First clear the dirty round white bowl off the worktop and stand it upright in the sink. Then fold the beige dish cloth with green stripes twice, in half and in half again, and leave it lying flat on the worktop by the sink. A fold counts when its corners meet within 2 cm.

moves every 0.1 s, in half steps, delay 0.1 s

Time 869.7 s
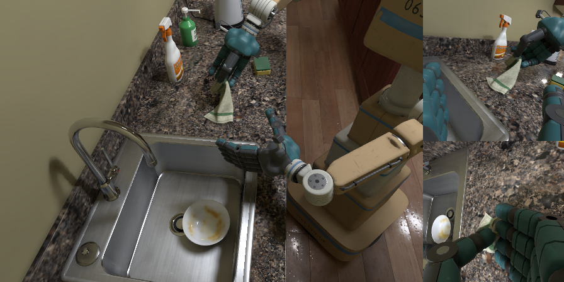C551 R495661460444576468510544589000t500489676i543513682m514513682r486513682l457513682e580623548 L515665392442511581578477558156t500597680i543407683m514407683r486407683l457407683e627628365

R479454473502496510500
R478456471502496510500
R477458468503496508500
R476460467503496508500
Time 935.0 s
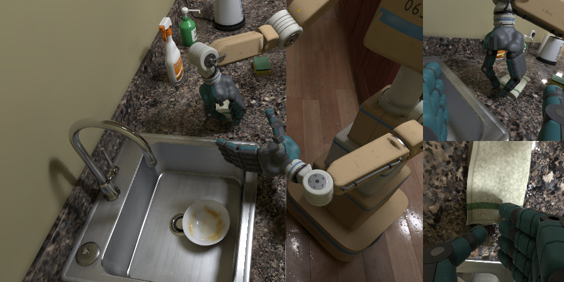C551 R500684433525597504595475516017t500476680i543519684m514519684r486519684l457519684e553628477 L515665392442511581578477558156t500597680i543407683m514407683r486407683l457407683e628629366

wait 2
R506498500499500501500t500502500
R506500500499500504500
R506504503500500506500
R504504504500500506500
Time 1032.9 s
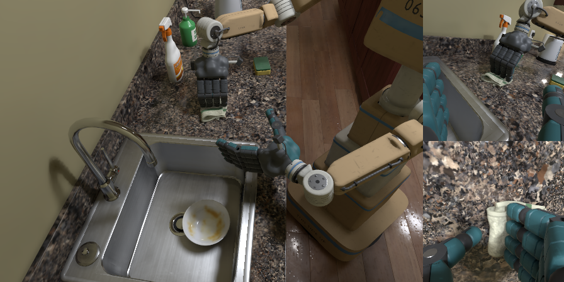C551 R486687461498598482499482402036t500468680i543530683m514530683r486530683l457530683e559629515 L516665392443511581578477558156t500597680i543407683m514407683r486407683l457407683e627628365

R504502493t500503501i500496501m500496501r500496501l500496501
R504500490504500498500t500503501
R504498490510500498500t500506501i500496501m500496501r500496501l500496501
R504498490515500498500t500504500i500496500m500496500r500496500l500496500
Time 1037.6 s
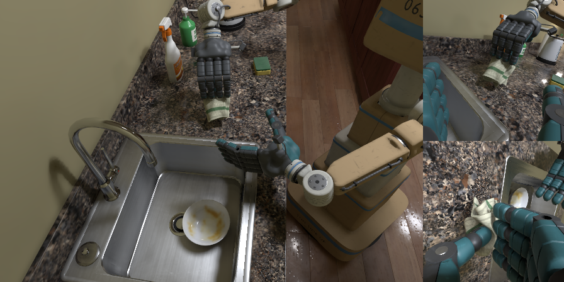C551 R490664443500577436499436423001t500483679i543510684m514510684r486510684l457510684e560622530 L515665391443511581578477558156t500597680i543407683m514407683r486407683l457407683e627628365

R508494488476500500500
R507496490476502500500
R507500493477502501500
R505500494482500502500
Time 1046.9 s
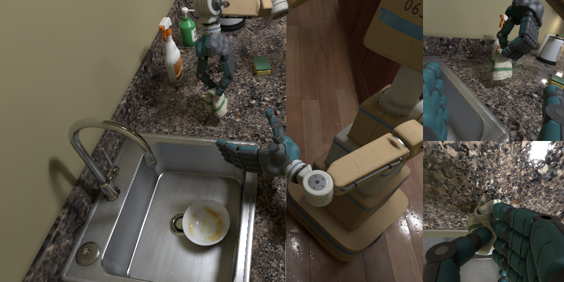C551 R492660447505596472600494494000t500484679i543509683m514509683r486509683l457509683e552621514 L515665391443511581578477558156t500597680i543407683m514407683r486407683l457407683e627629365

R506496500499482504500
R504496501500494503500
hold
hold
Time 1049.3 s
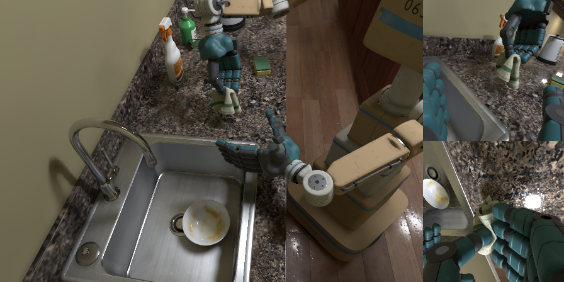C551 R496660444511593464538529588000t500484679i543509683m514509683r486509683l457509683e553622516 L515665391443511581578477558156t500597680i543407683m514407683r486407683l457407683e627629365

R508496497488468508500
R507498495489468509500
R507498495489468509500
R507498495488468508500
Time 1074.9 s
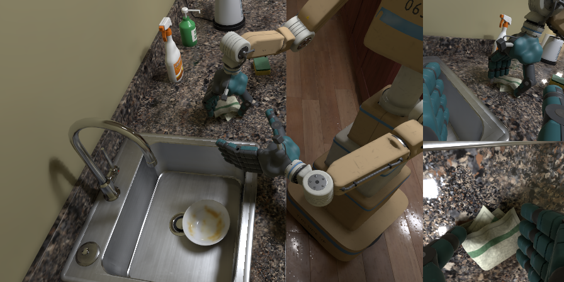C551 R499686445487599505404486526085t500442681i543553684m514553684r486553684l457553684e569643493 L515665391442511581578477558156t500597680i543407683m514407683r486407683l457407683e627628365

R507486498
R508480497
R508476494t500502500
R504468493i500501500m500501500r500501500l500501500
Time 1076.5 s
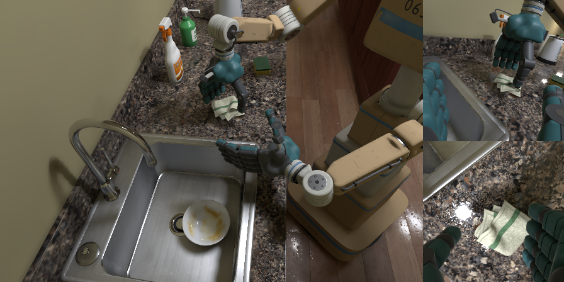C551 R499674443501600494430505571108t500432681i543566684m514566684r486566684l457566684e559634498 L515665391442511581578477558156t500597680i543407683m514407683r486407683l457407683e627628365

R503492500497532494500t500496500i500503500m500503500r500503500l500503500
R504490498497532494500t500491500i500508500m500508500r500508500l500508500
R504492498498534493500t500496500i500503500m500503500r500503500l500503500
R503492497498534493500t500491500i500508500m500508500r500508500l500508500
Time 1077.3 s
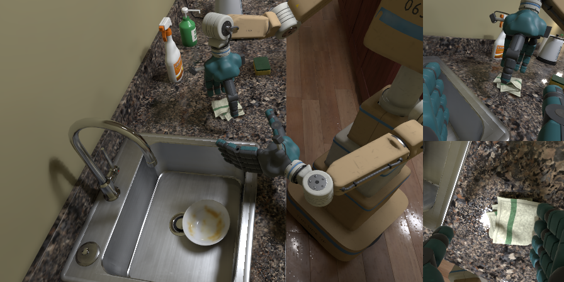C551 R499672442506599488475513596135t500418681i543579684m514579684r486579684l457579684e557632500 L515665391442511581578477558156t500597680i543407683m514407683r486407683l457407683e627628365

R504494496497530494500t500489500i500512500m500512500r500512500l500512500
R503496500499520499500t500489500i500509501m500509501r500509501l500509501
Ri500506500m500506500r500506500l500506500
R504496498500500500500
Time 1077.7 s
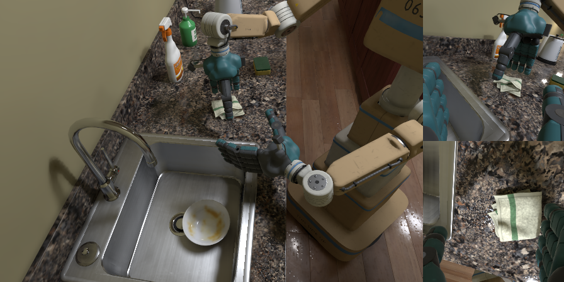C551 R499672441507599485496515599156t500407681i543591684m514591684r486591684l457591684e557631501 L515665391443511581578477558156t500597680i543407683m514407683r486407683l457407683e627628365

R504496498
hold
hold
hold
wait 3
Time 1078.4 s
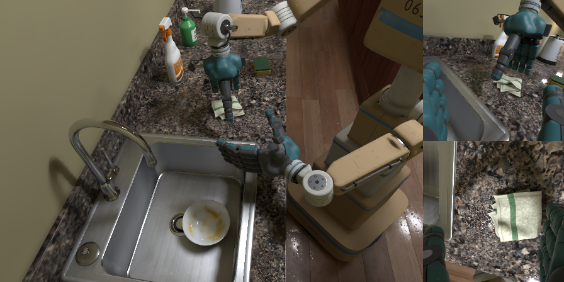C551 R499672441508599485496515599156t500404681i543593684m514593684r486593684l457593684e557632500 L515665391442511581578477558156t500597680i543407683m514407683r486407683l457407683e627628365

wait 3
R501496499500514497500t500502500i500497500m500497500r500497500l500497500
R501496499503526494500t500508500i500492500m500492500r500492500l500492500
R501496499503532494500t500511500i500488500m500488500r500488500l500488500
R503496497501532493500t500511500i500489500m500489500r500489500l500489500
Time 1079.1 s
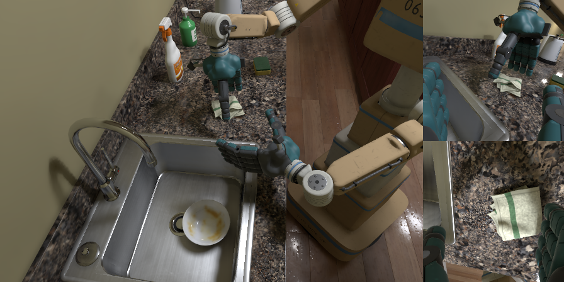C551 R499672441509599485513514598149t500410681i543585684m514585684r486585684l457585684e556631500 L515665391442511581578477558156t500597680i543407683m514407683r486407683l457407683e627628365

R501496499501532493500t500510499i500489500m500489500r500489500l500489500
R500496497503532494500t500509499i500489500m500489500r500489500l500489500
R500498497503532494500t500509499i500490499m500490499r500490499l500490499
R501498496503532494500t500510499i500490499m500490499r500490499l500490499
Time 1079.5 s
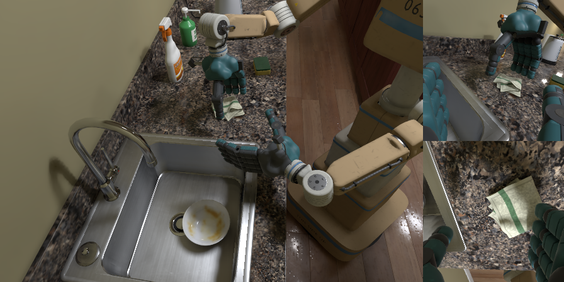C551 R499672440510598484537511592125t500421681i543572684m514572684r486572684l457572684e556631499 L515665391442511581578477558156t500597680i543407683m514407683r486407683l457407683e627628365

R503498497503530494500t500511500i500489500m500489500r500489500l500489500
R504498496503530494500t500511500i500488500m500488500r500488500l500488500
R504498496501532493500t500511500i500487500m500487500r500487500l500487500
R503496497501532493500t500511500i500488500m500488500r500488500l500488500
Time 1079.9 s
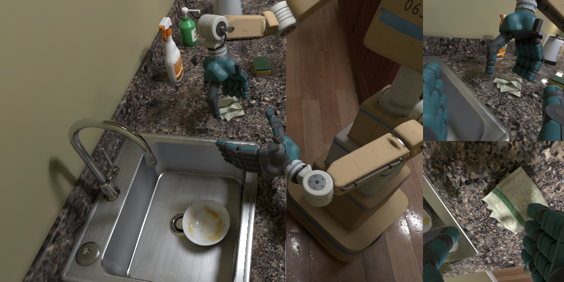C551 R499673439511598484556507582103t500431681i543560684m514560684r486560684l457560684e555631499 L515665391442511581578477558156t500597680i543407683m514407683r486407683l457407683e627628365

R501498499503532494500t500511500i500488500m500488500r500488500l500488500
R501498499504530493500t500511500i500488500m500488500r500488500l500488500
R503500497504530493500t500511500i500488500m500488500r500488500l500488500
R503500497505532494500t500511500i500488500m500488500r500488500l500488500
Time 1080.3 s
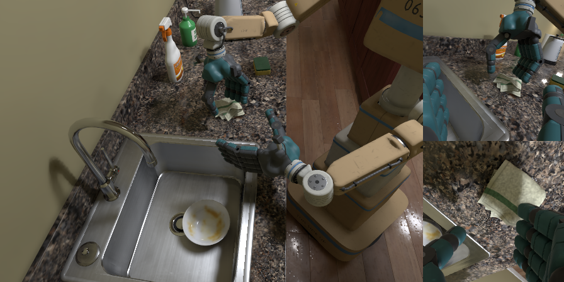C551 R498673439513598483575502566078t500442681i543546684m514546684r486546684l457546684e555630498 L515665391442511581578477558156t500597680i543407683m514407683r486407683l457407683e627628365

R503502497505532494500t500512500i500488500m500488500r500488500l500488500
R503504497505530494500t500512500i500488500m500488500r500488500l500488500
R503504497505530494500t500512500i500489500m500489500r500489500l500489500
R504504498504532493500t500512500i500494500m500494500r500494500l500494500
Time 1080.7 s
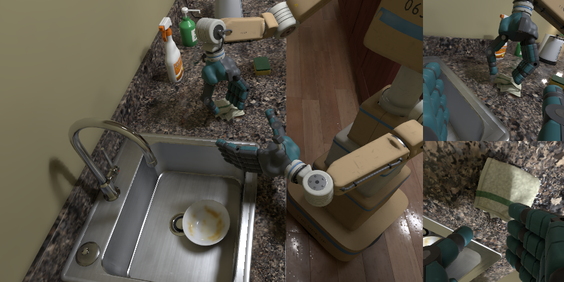C551 R498675438514598484588496547052t500454681i543532684m514532684r486532684l457532684e555630497 L515665391442511581578477558156t500597680i543407683m514407683r486407683l457407683e627628365

R504502498504532493500t500513500i500495500m500495500r500495500l500495500
R503502500505530494500t500513500i500493500m500493500r500493500l500493500
R501504499505530494500t500513500i500489500m500489500r500489500l500489500
R500506497504530496500t500513500i500495500m500495500r500495500l500495500
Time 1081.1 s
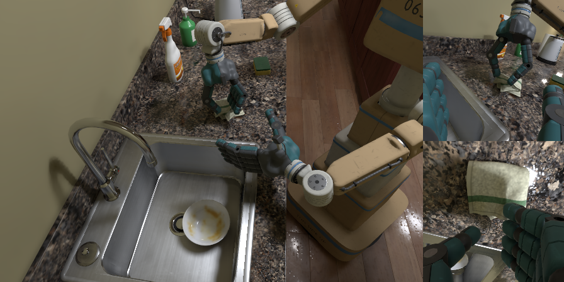C551 R498677438515598484597488521028t500468681i543522684m514522684r486522684l457522684e555630496 L515665391442511581578477558156t500597680i543407683m514407683r486407683l457407683e627628365

R501502499503518497500t500512500i500495500m500495500r500495500l500495500
Rt500506498i500497499m500497499r500497499l500497499
Rt500503500i500498500m500498500r500498500l500498500
Rt500503499
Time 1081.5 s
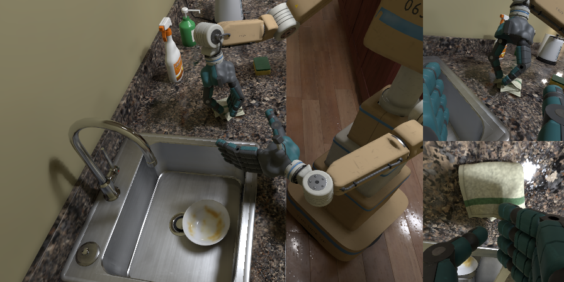C551 R498678438515597484598487513014t500478680i543517683m514517683r486517683l457517683e555631495 L515665391442511581578477558156t500597680i543407683m514407683r486407683l457407683e627628365

Rt500508497i500497499m500497499r500497499l500497499
Rt500501500i500499500m500499500r500499500l500499500
R504496498500504500500t500502500
R500496497504514501500t500498500i500502500m500502500r500502500l500502500
R497496494510524504500t500494500i500506500m500506500r500506500l500506500
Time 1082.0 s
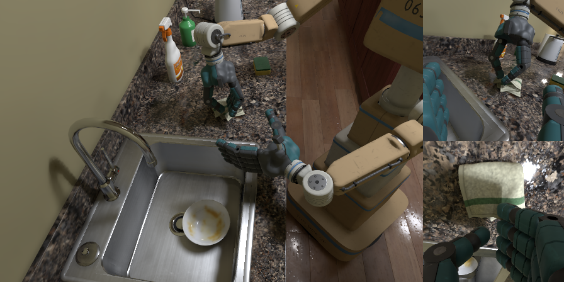C551 R498678438515598484599487510010t500481680i543516683m514516683r486516683l457516683e555631495 L515665391442511581578477558156t500597680i543407683m514407683r486407683l457407683e627628365

R497494494513530504500t500491501i500509500m500509500r500509500l500509500
R496494496514532502500
R497494497514532502500
R498494496513530504500
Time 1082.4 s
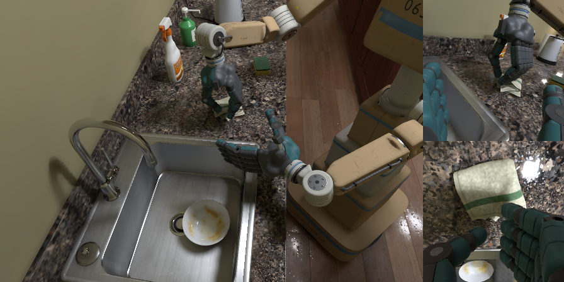C551 R496677437511599490599488490023t500475680i543523683m514523683r486523683l457523683e555631492 L515665391442511581578477558156t500597680i543407683m514407683r486407683l457407683e627628365

R500494497513530504500t500498500
R503494497514530502500
R503496497516530504500
R501496496513530504500
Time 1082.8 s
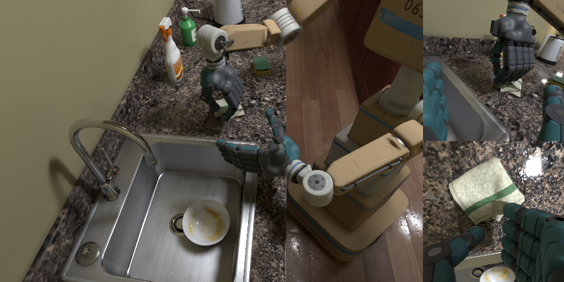C551 R496677436507600498594492466027t500472680i543525683m514525683r486525683l457525683e555632487 L515665391442511581578477558156t500597680i543407683m514407683r486407683l457407683e627628365

R503498497509532502500
R503500500507534501500
R504506501503532500500
R504510501500532500500
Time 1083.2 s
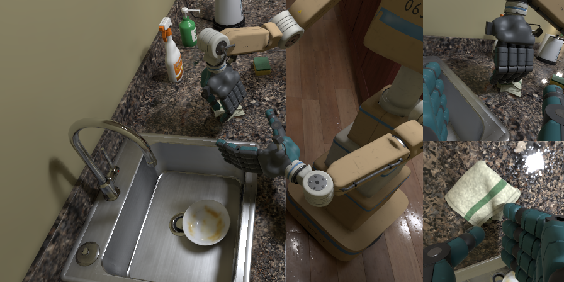C551 R495678436506600504583497444028t500472680i543525683m514525683r486525683l457525683e556632483 L515665391442511581578477558156t500597680i543407683m514407683r486407683l457407683e627629365

R503512503500534500500
R501512501500532500500
R503506500500518500500
R503500500
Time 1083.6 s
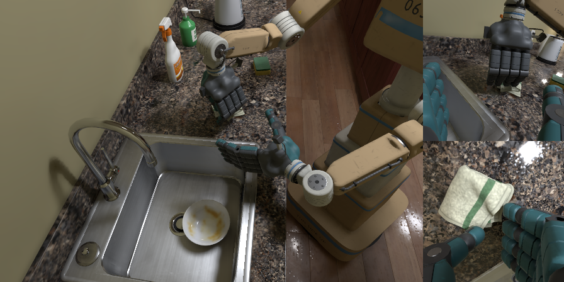C551 R495681436507600502565497424028t500472680i543525683m514525683r486525683l457525683e556632483 L515665391442511581578477558156t500597680i543407683m514407683r486407683l457407683e627629365

R503496500499500501500
hold
hold
hold
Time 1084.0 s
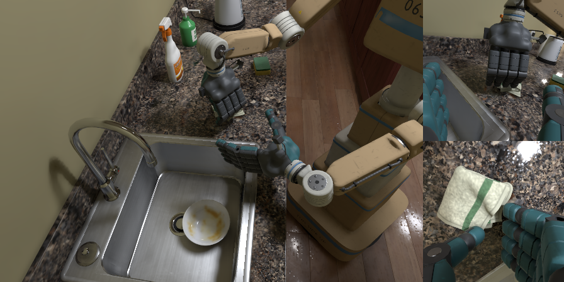C551 R495681436507600502564497424028t500472680i543525683m514525683r486525683l457525683e556632484 L515665391442511581578477558156t500597680i543407683m514407683r486407683l457407683e627629365

R504498498
R504502498
R504506498
R503506500
R503506500
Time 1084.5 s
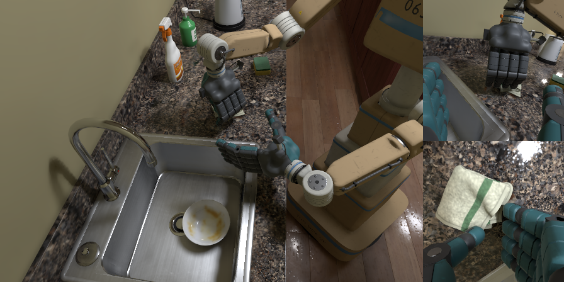C551 R495683436507600502565497424028t500472680i543525683m514525683r486525683l457525683e557633483 L515665391442511581578477558156t500597680i543407683m514407683r486407683l457407683e627628365

R503506500501500501500
R503508500
R501508501
R501506501
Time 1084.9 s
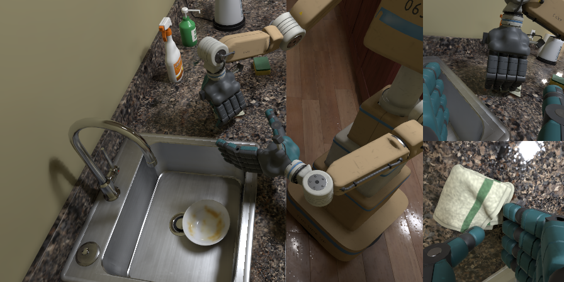C551 R495685436507600502565498424028t500472680i543525683m514525683r486525683l457525683e557633483 L515665391442511581578477558156t500597680i543407683m514407683r486407683l457407683e627629365

R503504500
hold
R504500498497500500500
R503500500t500499500
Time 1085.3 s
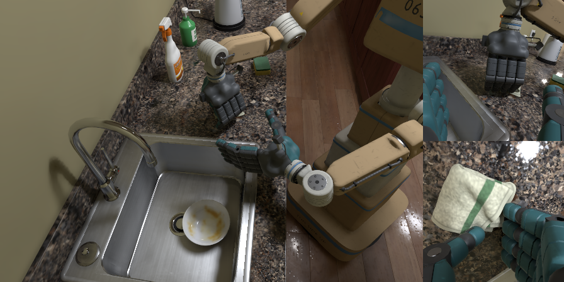C551 R495687436507600503565498424028t500472680i543525683m514525683r486525683l457525683e558633482 L515665391442511581578477558156t500597680i543407683m514407683r486407683l457407683e627629365

R504500501497500497500
R504500501496500496500
R503500500494500495500
R503500500494500495500
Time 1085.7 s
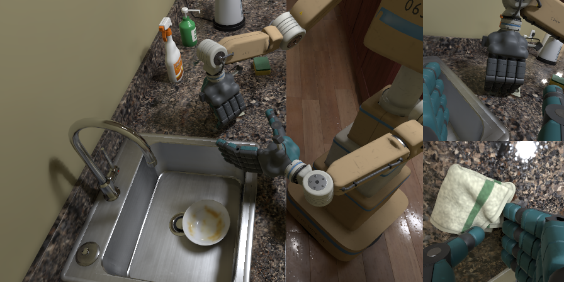C551 R495687436508600500565495424028t500472680i543525683m514525683r486525683l457525683e557633483 L515665391442511581578477558156t500597680i543407683m514407683r486407683l457407683e627628365

R504496498500500500500
R506496500
Rt500499501
hold
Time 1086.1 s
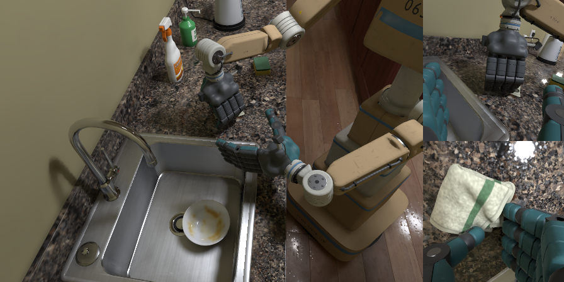C551 R495687436509600499565494424028t500472680i543525683m514525683r486525683l457525683e557633484 L515665391442511581578477558156t500597680i543407683m514407683r486407683l457407683e627628365

hold
hold
R504498501500500503500
R503500500503500506500t500501500i500499500m500499500r500499500l500499500
R503500500505500507500t500503499
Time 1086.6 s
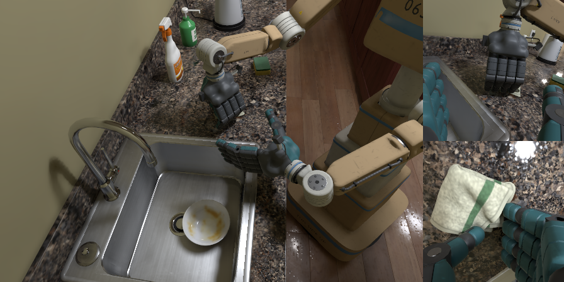C551 R495687436508600500565495424028t500472680i543525683m514525683r486525683l457525683e557633484 L515665391442511581578477558156t500597680i543407683m514407683r486407683l457407683e627628365

R503500500506500505500t500504499
R503500503504500504500i500499500m500499500r500499500l500499500
R501498501
R501498501i500499500m500499500r500499500l500499500
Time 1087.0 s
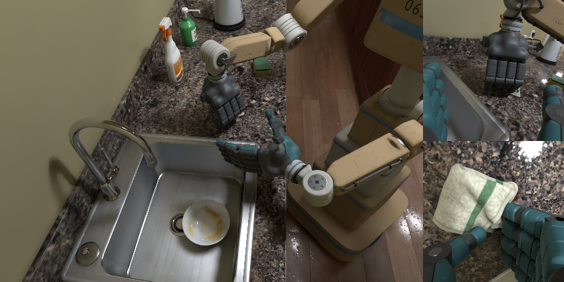C551 R494688436504600503565500424024t500475680i543524683m514524683r486524683l457524683e559634483 L515665391443511581578477558156t500597680i543407683m514407683r486407683l457407683e627628365

R500498503t500502500
R502496504i500499500m500499500r500499500l500499500
R502496504499500499500
Rt500501500i500499500m500499500r500499500l500499500
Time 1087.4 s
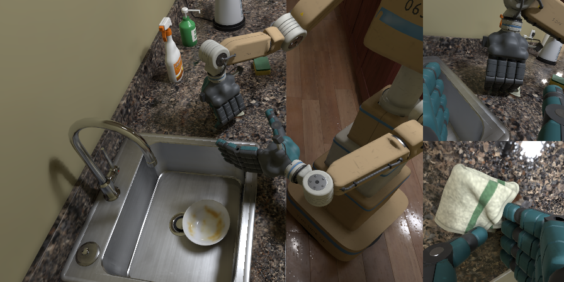C551 R494688437504600503565500424021t500477679i543523683m514523683r486523683l457523683e558634483 L515665391442511581578477558156t500597680i543407683m514407683r486407683l457407683e627628365

R503498503i500499500m500499500r500499500l500499500
hold
Ri500499500m500499500r500499500l500499500
Rt500501500
hold
Rt500502500i500499500m500499500r500499500l500499500
R501498501500498500500t500504499i500497500m500497500r500497500l500497500
R501498501500498497500t500506498i500497499m500497499r500497499l500497499
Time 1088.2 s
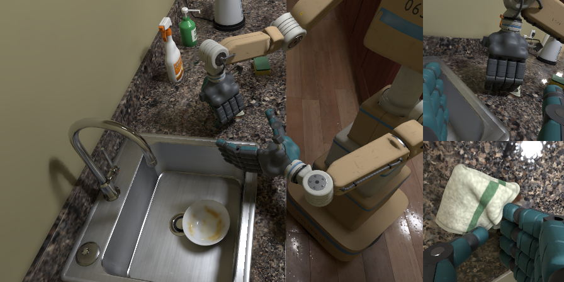C551 R494688437505600503565499424018t500478679i543522683m514522683r486522683l457522683e558634483 L515665391442511581578477558156t500597680i543407683m514407683r486407683l457407683e627628365

R499496501i500497499m500497499r500497499l500497499
R499496501497498497500t500505498i500497499m500497499r500497499l500497499
R500494503496498499500t500503500
R502494504496500499500t500502500
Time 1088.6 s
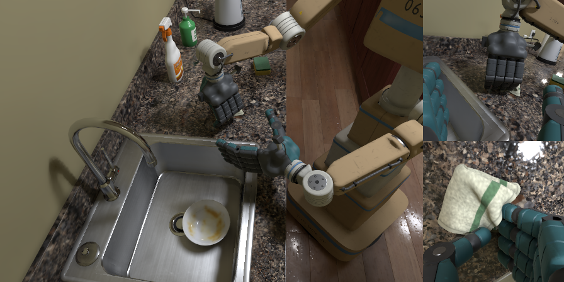C551 R493688438507600502566497425010t500483677i543519682m514519682r486519682l457519682e557633483 L515665391442511581578477558156t500597680i543407683m514407683r486407683l457407683e627628365

R502496504496500496500t500502500
R499496504496500496500i500499500m500499500r500499500l500499500
hold
Rt500501500i500499500m500499500r500499500l500499500
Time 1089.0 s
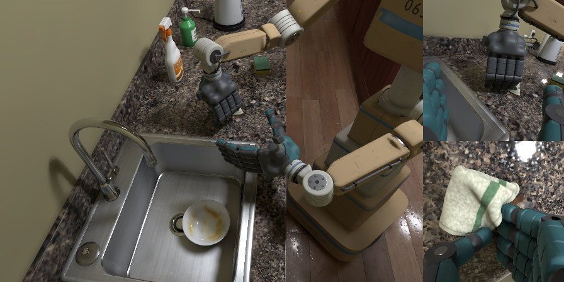C551 R493688439509600499566493425006t500485677i543517682m514517682r486517682l457517682e556632485 L515665391442511581578477558156t500597680i543407683m514407683r486407683l457407683e627628365

Rt500501500i500499500m500499500r500499500l500499500
hold
Rt500501500i500499500m500499500r500499500l500499500
Ri500499500m500499500r500499500l500499500
hold
R506494500
R507490498t500499500
R507490495t500497502i500501501m500501501r500501501l500501501
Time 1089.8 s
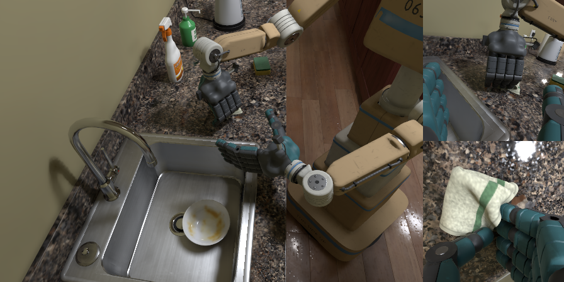C551 R493687439509600499566493425004t500486677i543516682m514516682r486516682l457516682e556632485 L515665391442511581578477558156t500597680i543407683m514407683r486407683l457407683e627628365

R507490495499500499500t500493502i500503501m500503501r500503501l500503501
R508488494t500487503i500509501m500509501r500509501l500509501
R508484494t500492502i500504501m500504501r500504501l500504501
R510480493t500489501i500507500m500507500r500507500l500507500
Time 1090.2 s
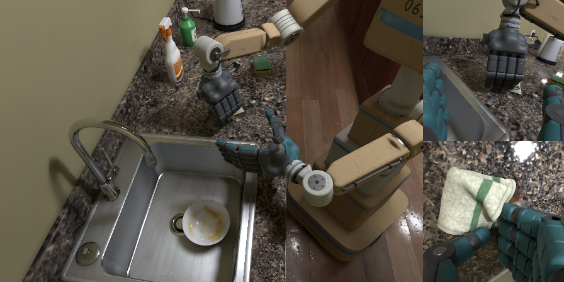C551 R494685437510600498566492425018t500478679i543522683m514522683r486522683l457522683e556632485 L515665391442511581578477558156t500597680i543407683m514407683r486407683l457407683e627628365

R508476494t500495501i500502500m500502500r500502500l500502500
R505472494t500491501i500507500m500507500r500507500l500507500
R506470497500502500500t500497500i500502500m500502500r500502500l500502500
R507476498501512501500t500492500i500507500m500507500r500507500l500507500
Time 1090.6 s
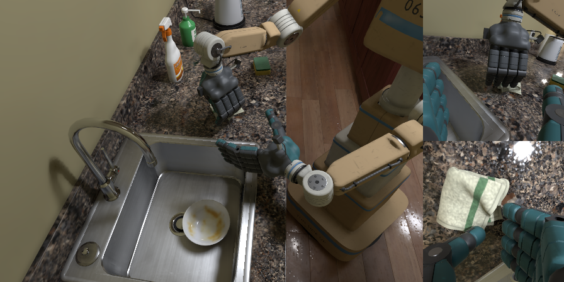C551 R494681436510600498566492425028t500472680i543526683m514526683r486526683l457526683e555631485 L515665391443511581578477558156t500597680i543407683m514407683r486407683l457407683e627628365

R510488498500524503500t500497500i500502500m500502500r500502500l500502500
R510492498500530503500t500492500i500507500m500507500r500507500l500507500
R510494498500530503500t500497500i500502500m500502500r500502500l500502500
R510492498500528503500t500493500i500507500m500507500r500507500l500507500
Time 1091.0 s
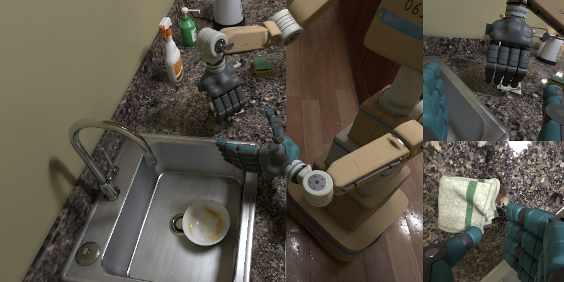C551 R496679436507600497549494413041t500466680i543532684m514532684r486532684l457532684e556632487 L515665391443511581578477558156t500597680i543407683m514407683r486407683l457407683e627628365

R510492498500528503500t500497500i500502500m500502500r500502500l500502500
R510490495500530503500t500493500i500507500m500507500r500507500l500507500
R510492495500530503500t500497500i500502500m500502500r500502500l500502500
R511490497500528503500t500493500i500506500m500506500r500506500l500506500
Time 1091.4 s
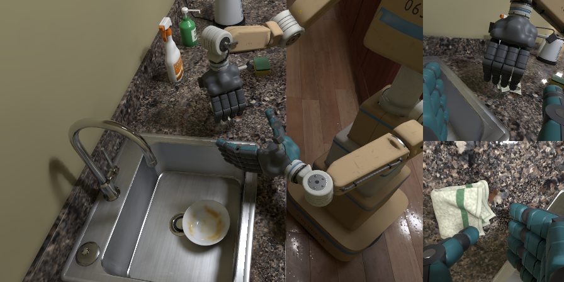C551 R497678435504600496531495405049t500461680i543536684m514536684r486537684l457536684e557633487 L515665391443511581578477558156t500597680i543407683m514407683r486407683l457407683e627628365

R510490498500530503500t500497500i500501500m500501500r500501500l500501500
R510490498500530503500t500494500i500506500m500506500r500506500l500506500
R510492498500528503500t500495500i500504500m500504500r500504500l500504500
R507492498501516501500
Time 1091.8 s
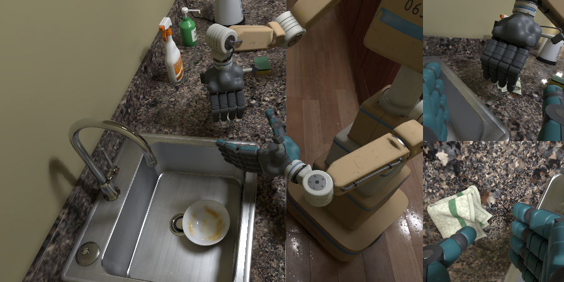C551 R498677434501600495509495401058t500457680i543541684m514541684r486541684l457541684e559635488 L515665391443511581578477558156t500597680i543407683m514407683r486407683l457407683e627628365

hold
hold
hold
R497496506499502504500t500501500i500499500m500499500r500499500l500499500
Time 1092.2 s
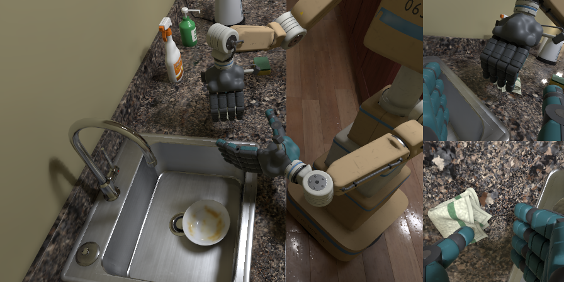C551 R499676434501600496505496400062t500454680i543543684m514543684r486543684l457543684e559635488 L515665391442511581578477558156t500597680i543407683m514407683r486407683l457407683e627628365

R491496510498504509500t500503500i500497500m500497500r500497500l500497500
R485498516495504512500i500499500m500499500r500499500l500499500
R481498521495506514500t500507499i500497500m500497500r500497500l500497500
R480498525492508517500t500504500i500495500m500495500r500495500l500495500
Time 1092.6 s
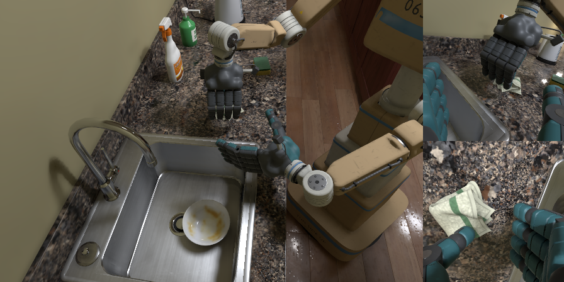C551 R495676437494600494502494400059t500456680i543541684m514541684r486541684l457541684e560636491 L515665391443511581578477558156t500597680i543407683m514407683r486407683l457407683e627628365

R478496526492510520500t500504500i500498500m500498500r500498500l500498500
R483496525492510520500t500510498i500495499m500495499r500495499l500495499
R484496520492510520500t500504500i500496500m500496500r500496500l500496500
R488498516491510522500t500504500i500495500m500495500r500495500l500495500
